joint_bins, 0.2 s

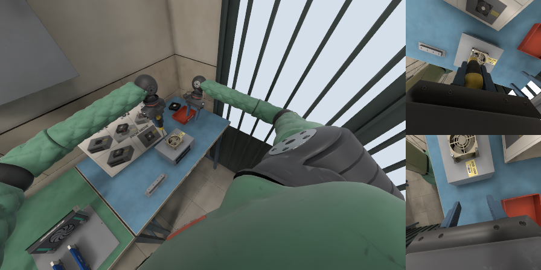R joints 27 56 -28 104 85 -94 -76, 684 -402 163, -12 41 -91, 96 28 0, 60. L joints 71 11 -78 101 72 -101 111, 658 -183 262, 0 0 -100, 41 -91 0, 29. Torso joints 871. Base. Head -38 50. Camera 125 -54 765, 50 -39 -77, -62 -79 0

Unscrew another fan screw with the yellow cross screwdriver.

128 128 128 128 128 128 128 138 133 129 123 127 134 134 50 0 128 128 128 128 128 128
